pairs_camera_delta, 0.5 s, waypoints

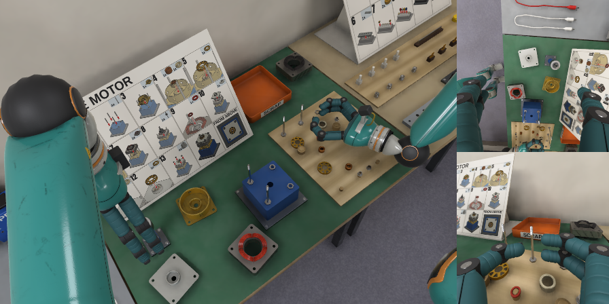R 221 -97 905, -80 -41 45, 58 -71 39, 21, tips 0 -19 130, 12 19 131, -12 18 131. L -153 92 542, 11 56 82, -58 -63 51, 126, tips 0 75 145, 12 -74 147, -12 -74 147. Base. Camera 778, -11 -56 -82

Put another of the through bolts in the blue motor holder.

R: position x=-33 y=-13 z=+21 grip=-8 thumb thumb_x=+0 thumb_y=+3 thumb_z=-1 index index_x=+0 index_y=-4 index_z=-1 middle middle_x=+0 middle_y=-3 middle_z=-1 | L: position x=+0 y=+0 z=+0
